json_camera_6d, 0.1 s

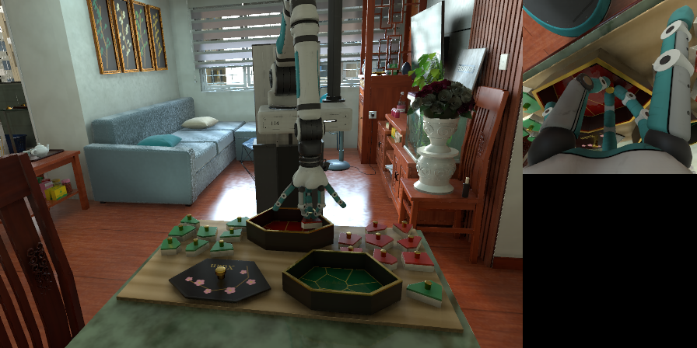R 146 115 1032, 5 95 31, -2 31 -95, 11, tips 0 -13 147, 103 -33 137, 8 11 146, -9 11 146, -102 -33 138. Base. Camera 514, -5 -95 -31
{"arm": {"position": [0.146, 0.115, 1.032], "rotation": [0.998, -0.044, -0.036, -0.021, 0.311, -0.950], "gripper": 0.011, "thumb": [0.000, -0.013, 0.147], "index": [0.103, -0.033, 0.137], "middle": [0.008, 0.011, 0.146], "ring": [-0.009, 0.011, 0.146], "little": [-0.102, -0.033, 0.138]}, "base": [0.000, 0.000, 0.000]}

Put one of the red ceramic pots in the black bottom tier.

{"arm": {"position": [0.149, 0.123, 1.037], "rotation": [0.998, -0.044, -0.036, -0.021, 0.309, -0.951], "gripper": 0.000, "thumb": [0.000, -0.010, 0.144], "index": [0.107, -0.034, 0.135], "middle": [0.006, 0.009, 0.145], "ring": [-0.006, 0.008, 0.145], "little": [-0.101, -0.033, 0.138]}, "base": [0.000, 0.000, 0.000]}
